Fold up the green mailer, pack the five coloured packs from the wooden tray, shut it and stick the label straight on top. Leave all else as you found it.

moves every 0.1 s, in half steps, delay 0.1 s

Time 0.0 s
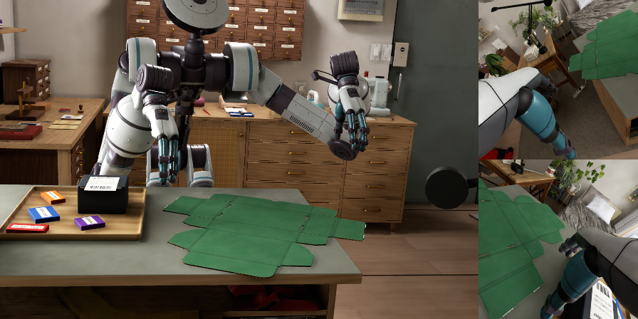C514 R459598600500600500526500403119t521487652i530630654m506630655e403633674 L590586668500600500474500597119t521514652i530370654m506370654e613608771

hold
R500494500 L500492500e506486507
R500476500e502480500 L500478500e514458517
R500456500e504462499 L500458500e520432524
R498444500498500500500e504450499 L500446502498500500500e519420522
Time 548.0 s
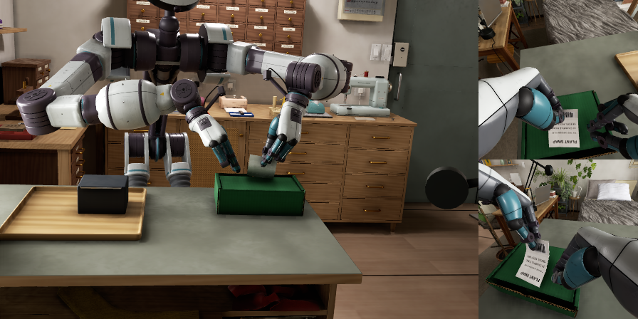C514 R504600624555583507512500401000t521549653i525564655m509554591e357575657 L526592613454586522475464590000t522449652i526434654m509444579e585542731

Rt501507499i501496499m500500496 L500516490518488498500t504479491i503523490
Rt501504499i500501500m500500499 L501510494512492499500t504480492i503522490
Rt501503500i499502501m500500502 L502506498508494500500t504483493i503518492m500500499
Rm500500504 L502504498506496499500t504487495i502514494
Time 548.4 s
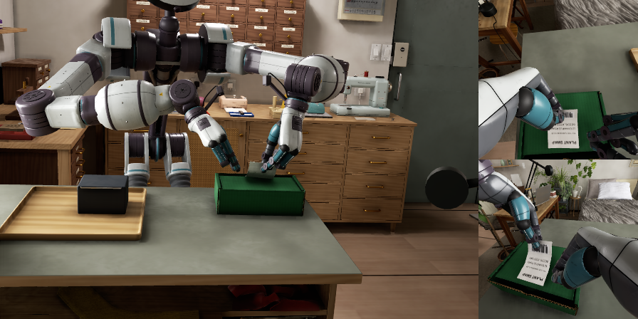C514 R504599624555583507512500401000t521549654i526564655m509554588e357575657 L526595611452583529468453582000t522448652i528435655m509444579e582541726

Rm500500504 L502504500504498499500
Rt503522491i504478491m500500499
Rt503523491i504477491m500500496 Lt504487496m500500501
Rt503524490i504476490
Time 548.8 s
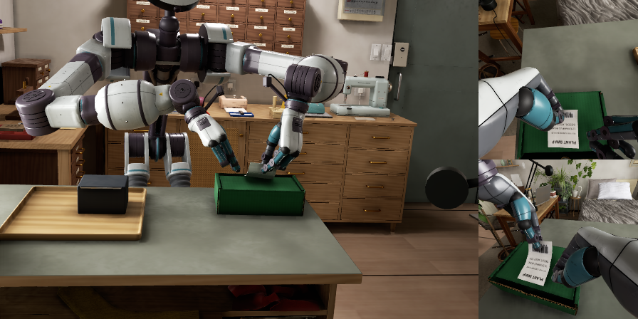C514 R504599624555583507512500401000t521552653i525565655m509554590e357575657 L526595611452582530467451580000t521449652i526435654m509444578e581541725

Rt504525490i505474489m500500496
Rt503522491i504477490m500500496
Ri503478491
Rt503520493i503480492m500501498 L498500500
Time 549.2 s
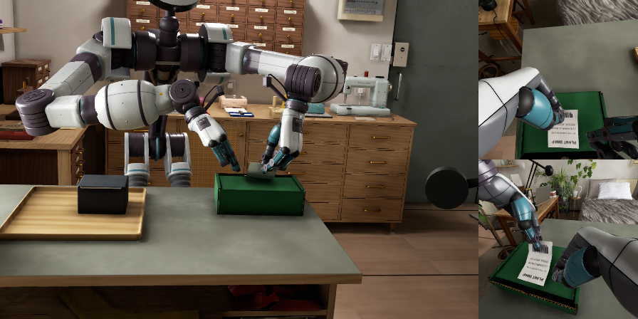C514 R504599624555583507512500401000t520552653i526564655m509554585e357575657 L526595611452582530467451581000t521449652i526434654m509444579e581541725

Rt503522492i503478491
Rt503519493i503481492
Rt502512496i500487495
Rt502510496i501489496m500499501
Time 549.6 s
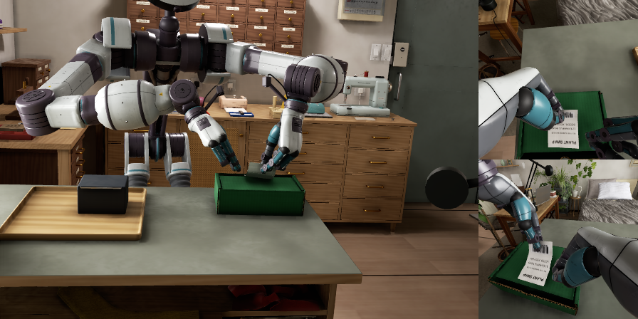C514 R504599624555583507512500401000t520552653i525565655m509555583e357575657 L526595611452582530467451581000t521449652i526434654m509444579e581541725

Rt504519493i504480493
Rt503521492i503478491
Rt503523491i502476490m500500499
Rt501509497i496491497m500501500
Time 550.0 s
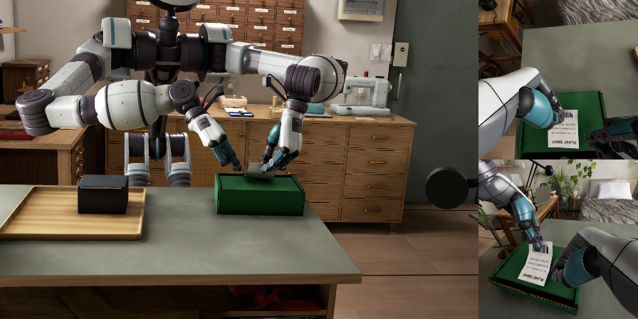C514 R504599624555583507512500401000t521552653i530564655m509554584e357575657 L526595611452582530467451581000t521449652i526434654m509444579e581541725

Rt502510497i498490496m500500501 Lt505487496
Rt502500500i499500500m500500503
Rm500500505
Rm500500506
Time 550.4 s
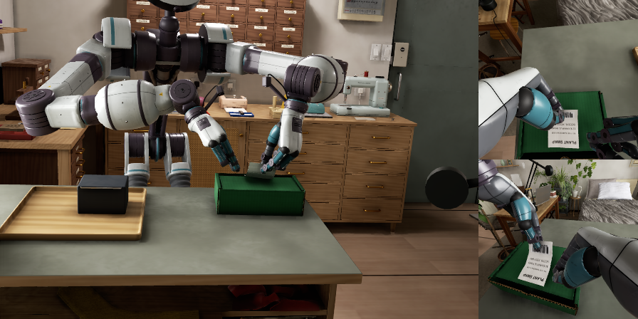C514 R504599624555583507512500401000t519549654i525564655m509554586e357575657 L526595611452582530467451581000t521449653i526434654m509444579e581541725

Rt502504499i500498499m500500505
Rt503510497i502490497m500500501
Rt504523492i504478491m500500498
Rt505527489i505473488m500500496
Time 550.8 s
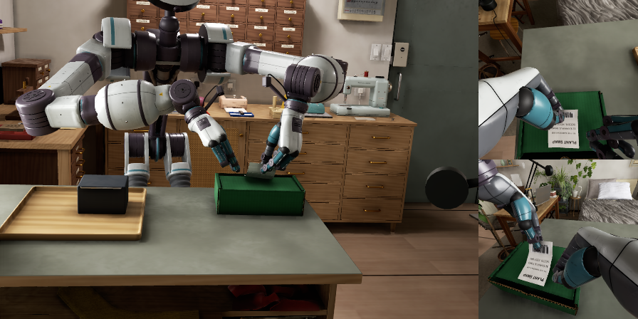C514 R504599624555583507512500401000t519551653i525565655m509554591e357575657 L526595611452582530467451581000t521449653i526434654m509444579e581541725

Rt504516494i503485494m500500496 L502502498504498499500e494492489
Rt505519493i503481493m500500496 L501506494508498498500e488490482
Rt505521492i503479491m500500497 L498506490510498498500
Rt505524491i504476490m500500497 L498508490512498497500
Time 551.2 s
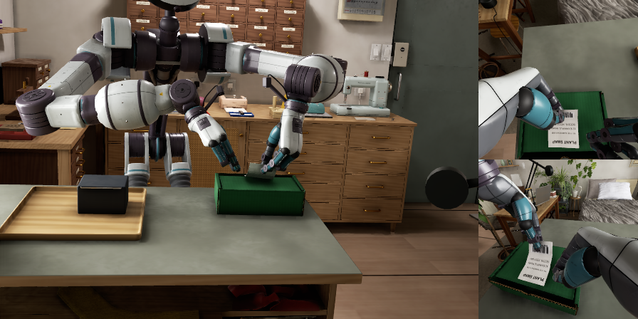C514 R504599624555583507512500401000t518552653i525565655m509554586e357575657 L526596611452582533466448578000t521449653i526434654m509444579e579540723

Rt504512496i502488495 L500508490510498498500
Rt504518493i500482492m500500499 L500510492508498498500
Rt504517494i501482493 L501512494508498498500
Rt506526489i505473488 L499510494506498499500
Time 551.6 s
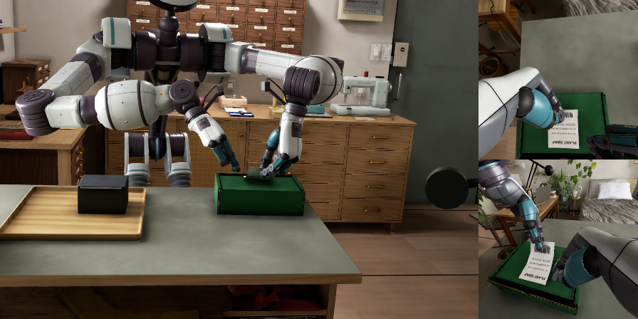C514 R504600624555583507512500401000t518552653i525565655m509554583e357575657 L526598609453580537464444574000t521449653i526434654m509444579e576540719

Rt505523491i504475490m500501499 Lt506487495i502514495
Rt504510497i501490496m500501500
Rt504501500i500499500m500500502
Rt504500500i500501500m500499505
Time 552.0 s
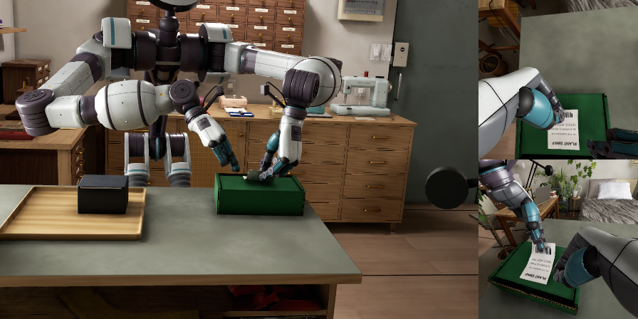C514 R504600624555583507512500401000t518552653i525565655m509555583e357575657 L525599608453579539463442573000t522449653i526434655m509444579e575540718

Rt505519493i503481492m500499504
Rt503502500i500498500
Rt503502500i500502501m500500503
Rm500500504
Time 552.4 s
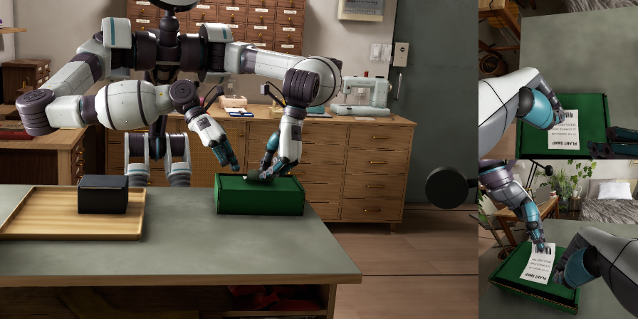C514 R504600624555583507512500401000t518549654i525563655m509554587e357575657 L525599608453579539463442573000t522449653i526435655m509444579e575540718

Rm500500504
Rt504519493i503482493m500500501
Rt504521492i503480492m500500497
Rt505521492i504479492m500500496
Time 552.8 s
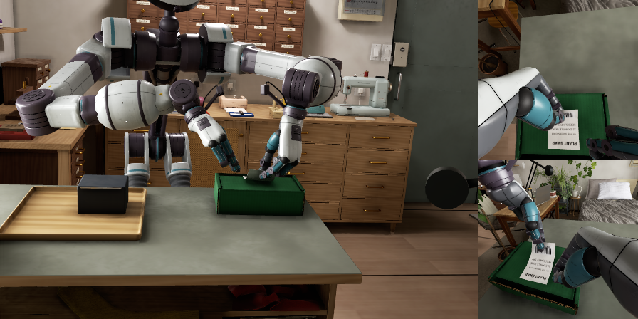C514 R504599624555583507512500401000t519552653i525564655m509554591e357575657 L525599609453579539463442573000t522449653i526435655m509444579e575540718

Rt506522491i504478490m500500496
Rt506520493i504480492m500500496
Rt504502500i500499500m500500499
Rt506523491i504478490m500500499
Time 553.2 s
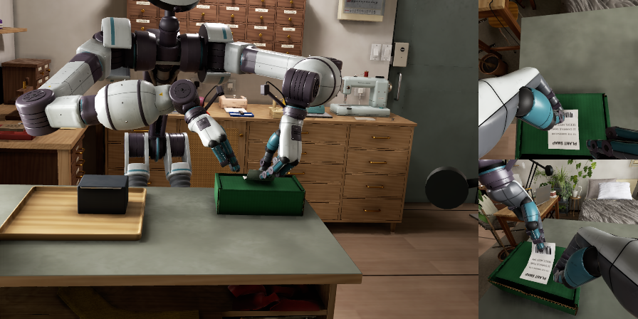C514 R504600624555583507512500401000t518552653i525564655m509554586e357575657 L525599608453579539463442573000t522449653i526435655m509444579e575540718

R508500500t506521492i504479492
R527502502498500502500t505511496i502489496m500500502e531492491
R550502504499500506500t504498499i500503499m500500506
R565502507498500509500t504494500i499509501m500500507
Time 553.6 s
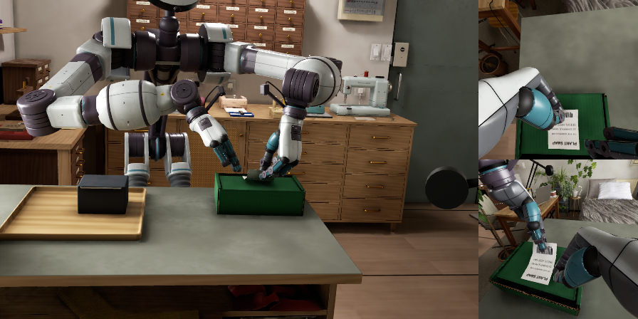C514 R507600624554584506512500401000t518550653i525562654m509554587e362574655 L525599608453579539463442573000t522449653i526435655m509444579e575540718

R563508507498500509500
R546512504499500506500
R525516503e530498496
R508518500
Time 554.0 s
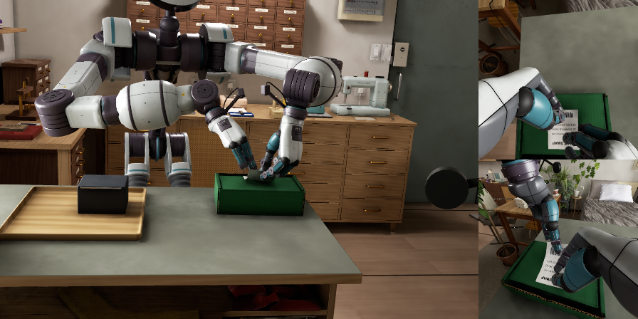C514 R519602625550587506513500401000t521545653i524572656m509554593e373574654 L526599609453579539463442573000t522449653i526435655m509444579e575540718

R502518502
R500518502
R502516502
R502516500i500500499
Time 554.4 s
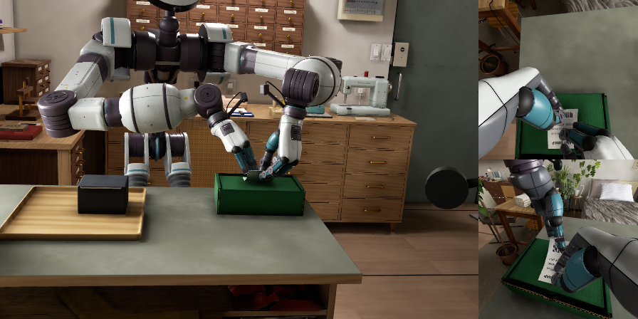C514 R519604625550586506512500401000t522546653i524572656m509554593e373575654 L525599609453579539463442573000t522449653i526434655m509444579e575540718

R502516500500500502500
Rt499498500i500499499 L502504498502500500500
Rt498498501
Rt499500500i500499500
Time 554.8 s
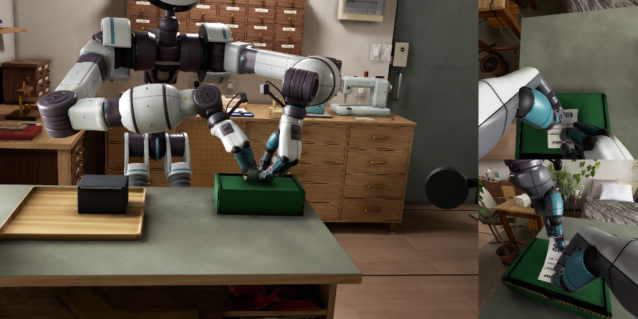C514 R519604625550587506513500401000t523546653i524572655m509554593e374575654 L525599609453579539463442573000t522449653i526434655m509444579e575540717

Rt499505499i500495499m500500498
Rt500510497i502490497m500499496
hold
Rt498496501i499505501m500500502 Lt504492497i501508497
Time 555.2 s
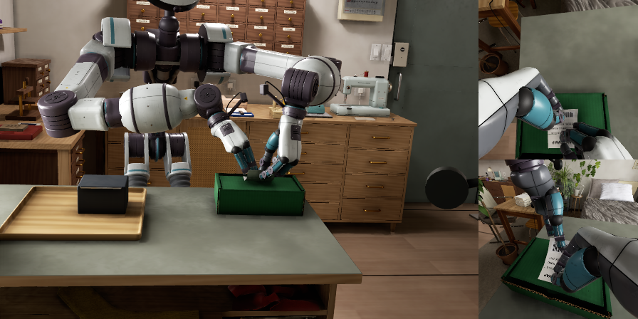C514 R519604626550587506513500401000t524549652i525566653m509554590e374575654 L525599609453579539463442573000t522449653i526434655m509444579e575540717

Rt497494502 L503502497t500499500i500501500
Rt497493502 Lt500501500i500499500
Rt496493502 L503502495
Ri499502501 Lt501501500i500499500
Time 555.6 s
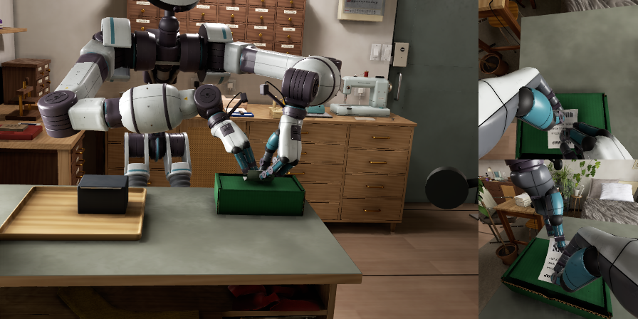C514 R519604625550587506513500401000t524548653i524570654m509554593e374575654 L525599609453579539463442573000t522451653i526433655m509444579e575540717

Rt495493501i500503501 L503502495i500498500
Rt494492501 Lt500505500i499495500
Ri499503501 Lt500510500i498489499m500501506
Rt494492502 L503500497t499513500i497485499m500502509
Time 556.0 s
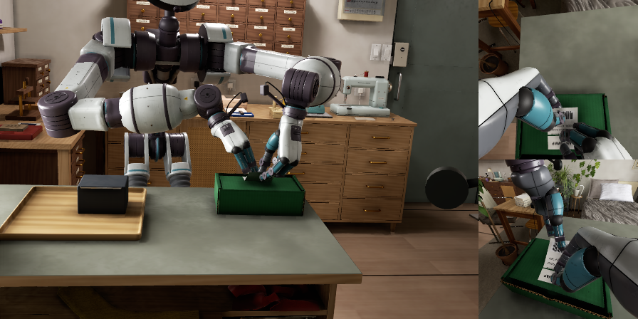C514 R519604625550587506512500401000t523547652i525570654m509554593e374575654 L525599608453579539463442572000t522453653i525430655m509444579e574541717

Li497484498m500501509
Rt494491502i499503501 Li498487499m500498505
Li498491500m500500503
Ri500501500 Lm500500503
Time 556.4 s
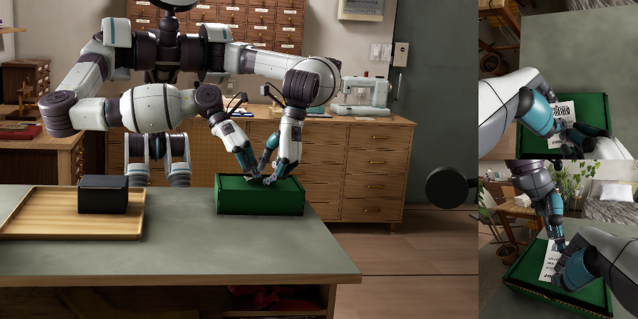C514 R519604625550586506513500401000t521544653i524573655m509554593e374575654 L525599609453579539463442572015t521464653i523414653m509444589e574541717

Li499498501m500500502
Li499500501m500500502
Ri500499500 Li499502501
Rt495495501 Li500504500
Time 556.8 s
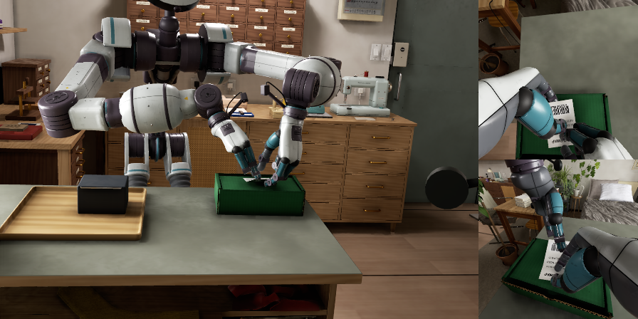C514 R519604625550586506512500401000t522544654i524573655m509554593e374575654 L526599608453579539463442572017t521465653i522411655m509445591e574540717

Ri500498500 Li500506500m500501501
Li500506500
Li500505500
Rt495496501i500498500 Li500505500
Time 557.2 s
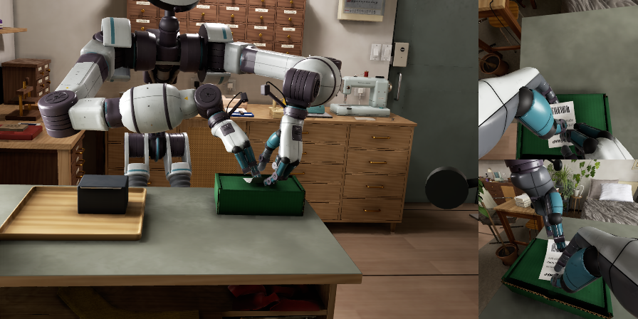C514 R519604625550586506512500401000t522544654i524572655m509554593e374575654 L526599608453579539463442572013t521465653i523416655m509446592e574540717

hold
Rt494496500
Ri500500499
hold
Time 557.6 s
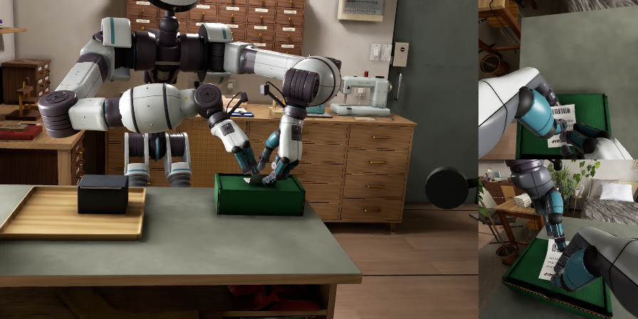C514 R519604625550586506512500401000t522544654i524571656m509554593e374575654 L526599608453579539463442573012t521465653i523420655m509446592e574540717

Ri500501499 L500502498
Rt494496500i500501500 L496500499i499499499
L493502497
Rt494496500 L493502497
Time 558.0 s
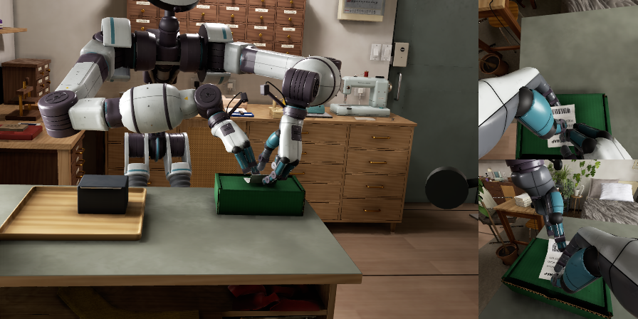C514 R519604625550587506513500401000t522544653i524571655m509554593e374575654 L525599608453579539463442573012t521465653i523419655m509446592e574540717

L493502497
Rt494497501 L495500497
L498500498i499500500
hold
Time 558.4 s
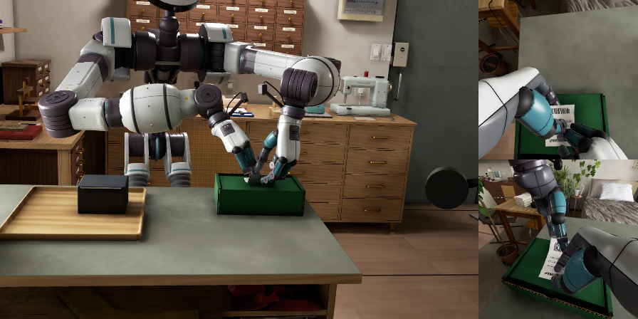C514 R519604625550586506512500401000t522544653i524571655m509554593e374575654 L524599608453579539463442573012t521465653i523419654m509446592e574540716

Lt500501501i499499501
Ri500501501
hold
Lt500502500
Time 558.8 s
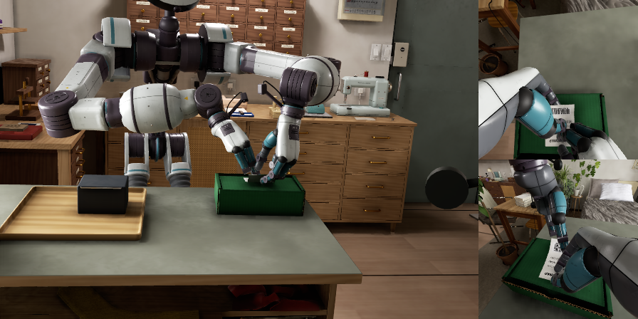C514 R519604625550586506512500401000t522545653i524571655m509554593e374575654 L524598608453579539463442573012t521465653i523418655m509446592e574540716

L502504498t500501500
Ri499501500 L501504496
Li500501499
hold
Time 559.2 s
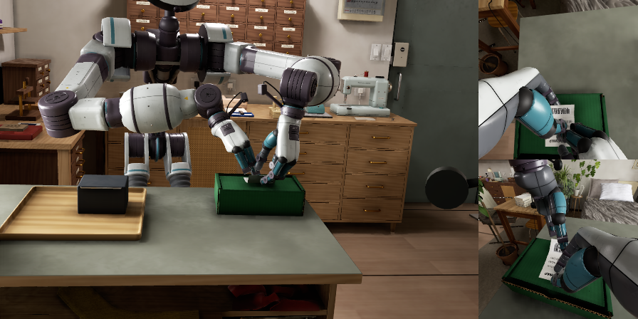C514 R519604625550586506512500401000t521545653i524571655m509554593e374575654 L524599608453579539463442573013t521466653i523418655m509446592e574541716

hold
Lt500499500
hold
R500510498
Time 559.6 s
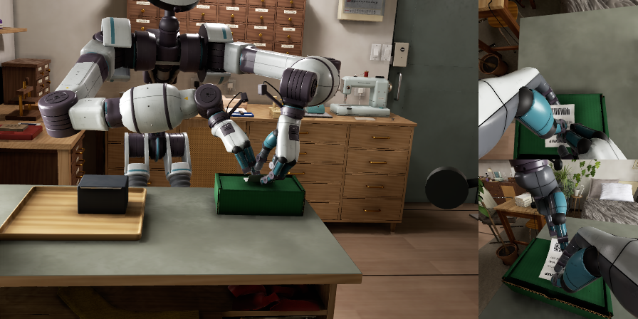C514 R519604625550586506513500401000t521545653i524571655m509554593e374575654 L524599608453579539463442573012t521465653i523419654m509446592e574541716

R500500498
R495490495500500498500
R488484490500500492500
R476484485501500484500t501501500 Li499499501
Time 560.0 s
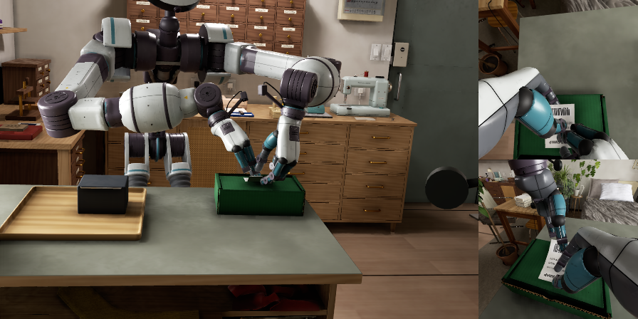C514 R518602624552585506512500401001t516542654i524572655m509554593e372575654 L524599607453579539463442573012t521465653i523419654m509446592e574541716

R464492477503500475500t504503500e434524518
R459500472503500469500t505503500i500499500e423532525 L500502502
R461500472503500469500e428534528 L500504502
R471502480504500472500e444532526 L499506504
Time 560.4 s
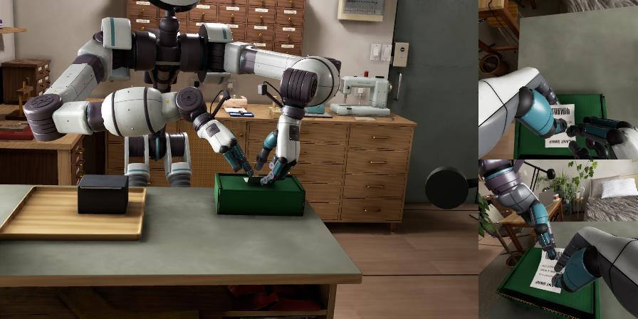C514 R512601619567574508512499401000t520544654i524572655m509554593e359581658 L524599608453579539463442573013t521465654i523418655m509446592e574541716

R481500486504500481500 L499506506
R488502492501500487500 L499508506i500501499
L499508506
L499508504
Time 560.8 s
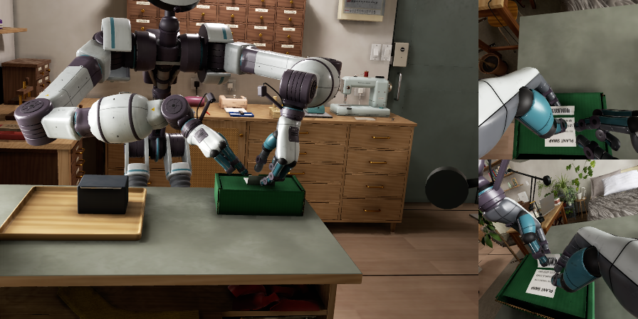C514 R509600617574567509512500401000t521544654i524571655m509554593e353584661 L524600609453579539463442573012t521465654i523420654m509446592e575541717

hold
hold
hold
hold
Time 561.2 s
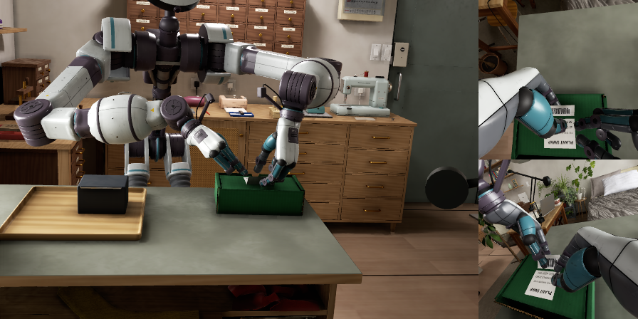C514 R509600617574567509512500401000t521544654i524571655m509554593e353584661 L524601609453579539463442573012t521465654i523420654m509446592e575541717

Li499498501
L500500502
L501500504
hold
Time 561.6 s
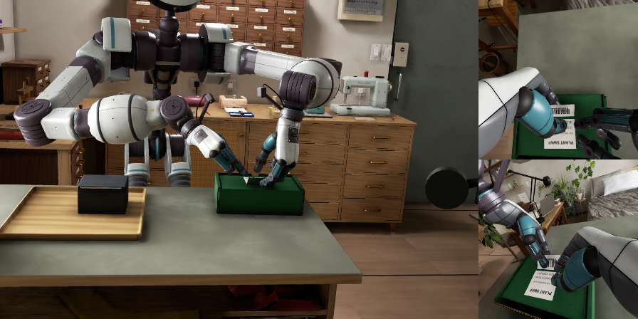C514 R509600617574567509512500401000t521544654i524571655m509554593e353584661 L524601609453579539463442573013t521465654i523418655m509446592e575541718

hold
hold
R509506502501500496500
R515512505502500489500
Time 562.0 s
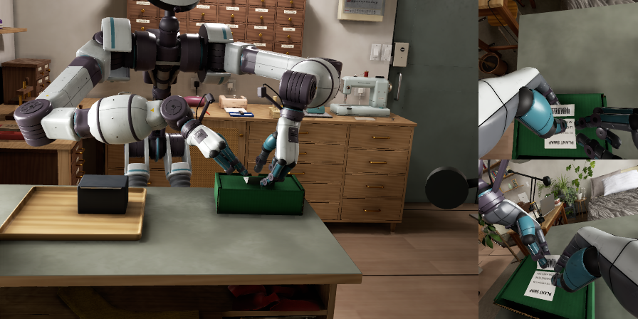C514 R510600617574566509512500401000t521544654i524571655m509554593e354585661 L524600610453579539463442573013t521465654i523418655m509446592e575541718

R522518508501500485500 Li500501499
R524516505501500485500
R523512503502500489500
R523506501
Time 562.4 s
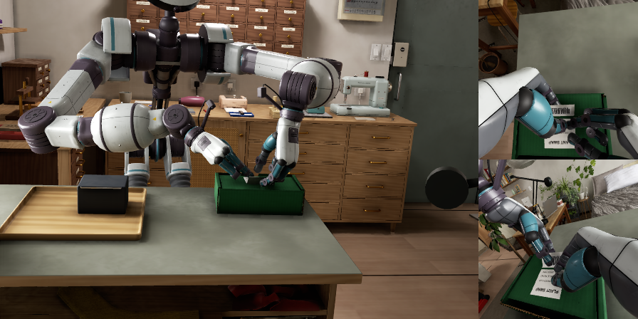C514 R514603619580559510513500401000t521544654i524571655m509554593e356591664 L524601610453579539463442572012t521465654i523419654m509446592e575541718

R523506503
R521508504e518502498
R513510501
R506510501t500500499
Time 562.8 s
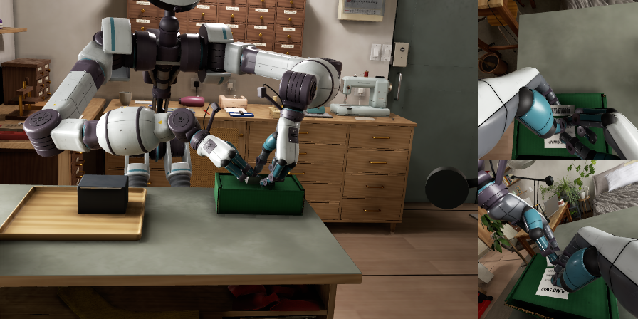C514 R518604619580559510512500401000t522545654i524571655m509554593e360592664 L524601610453579539463442573012t520465653i523419654m509446592e575541718

R503516503 Lt502501500
R505516503i500501499
R504516501t497499500
R504516501 L500502498
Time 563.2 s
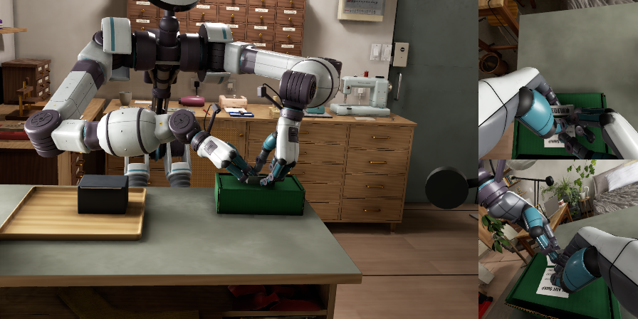C514 R519605619581558510512499401000t524546653i524572655m509554593e360593665 L524600610453579539463442573013t522465653i523419654m509446592e575541718

hold
Rt495498500 Lt499500500
Rt495498501 L502500498
Rt494497501 L503498495
Ri499499501 L503498493
